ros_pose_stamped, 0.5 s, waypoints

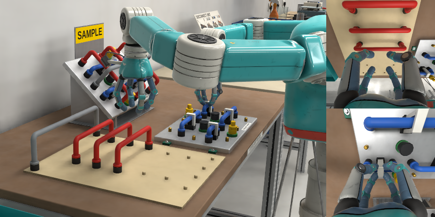R 420 -100 59, 1 0 -100, 70 71 1, 17, tips 0 -15 123, 15 0 123, 0 15 122, -15 0 122. L 468 348 147, 0 0 -100, 71 -70 0, 41, tips 0 27 123, 28 0 123, 0 -28 123, -28 0 123. Base. Camera -67 1396 477, 38 -88 -27, -91 -41 3
right_pose: {position: {x: 0.4204, y: -0.1002, z: 0.0593}, orientation: {x: 0.378, y: 0.926, z: 0.002, w: 0.004}}
right_gripper: {position: 0.0168}
right_thumb: {thumb_x: 0.0000, thumb_y: -0.0147, thumb_z: 0.1226}
right_index: {index_x: 0.0152, index_y: 0.0000, index_z: 0.1229}
right_middle: {middle_x: 0.0000, middle_y: 0.0155, middle_z: 0.1222}
right_ring: {ring_x: -0.0153, ring_y: 0.0000, ring_z: 0.1221}
left_pose: {position: {x: 0.4676, y: 0.3476, z: 0.1467}, orientation: {x: -0.923, y: -0.384, z: -0.001, w: 0.001}}
left_gripper: {position: 0.0414}
left_thumb: {thumb_x: 0.0000, thumb_y: 0.0271, thumb_z: 0.1231}
left_index: {index_x: 0.0276, index_y: 0.0000, index_z: 0.1232}
left_middle: {middle_x: 0.0000, middle_y: -0.0276, middle_z: 0.1232}
left_ring: {ring_x: -0.0278, ring_y: 0.0000, ring_z: 0.1229}
base: {forward: 0.0000, left: 0.0000, turn_left: 0.000}

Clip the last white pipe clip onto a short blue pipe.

right_pose: {position: {x: 0.4194, y: -0.1000, z: 0.0579}, orientation: {x: 0.378, y: 0.926, z: 0.000, w: 0.002}}
right_gripper: {position: 0.0039}
right_thumb: {thumb_x: 0.0000, thumb_y: -0.0122, thumb_z: 0.1218}
right_index: {index_x: 0.0104, index_y: -0.0020, index_z: 0.1209}
right_middle: {middle_x: 0.0010, middle_y: 0.0137, middle_z: 0.1212}
right_ring: {ring_x: -0.0129, ring_y: -0.0020, ring_z: 0.1214}
left_pose: {position: {x: 0.4685, y: 0.3475, z: 0.1464}, orientation: {x: -0.923, y: -0.384, z: 0.000, w: 0.001}}
left_gripper: {position: 0.0415}
left_thumb: {thumb_x: 0.0000, thumb_y: 0.0272, thumb_z: 0.1230}
left_index: {index_x: 0.0277, index_y: 0.0000, index_z: 0.1231}
left_middle: {middle_x: 0.0000, middle_y: -0.0278, middle_z: 0.1231}
left_ring: {ring_x: -0.0279, ring_y: 0.0000, ring_z: 0.1229}
